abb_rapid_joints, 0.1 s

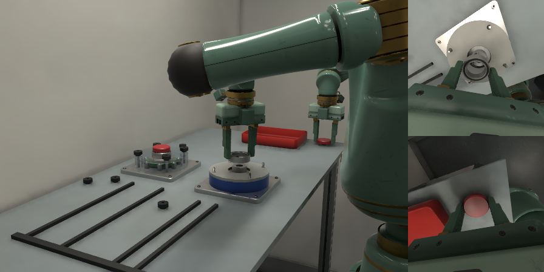R joints 72 96 -99 119 -125 70 -77, 290 -468 841, 0 0 -100, -100 9 0, 49. L joints 84 25 -91 114 111 -108 81, 387 61 913, 0 1 -100, -67 -74 -1, 53. Torso joints 325. Base. Camera 5 981 1195, 45 -86 -24, -89 -46 0
T_ROB_R: MoveAbsJ [72.2,96.2,-98.9,119.4,-125.0,69.8,-76.8], vmax, fine, tool0;
T_ROB_R: g_MoveTo 48.7;
T_ROB_L: MoveAbsJ [84.1,25.0,-91.3,113.8,110.6,-108.1,81.5], vmax, fine, tool0;
T_ROB_L: g_MoveTo 53.0;
Set_torso [325.2];
Set_base [0.0,0.0,0.0];

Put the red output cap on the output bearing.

T_ROB_R: MoveAbsJ [72.2,96.2,-98.9,119.4,-125.0,69.7,-76.7], vmax, fine, tool0;
T_ROB_R: g_MoveTo 38.8;
T_ROB_L: MoveAbsJ [83.2,23.3,-91.4,111.8,109.2,-107.4,81.1], vmax, fine, tool0;
T_ROB_L: g_MoveTo 43.2;
Set_base [-0.1,0.0,0.0];
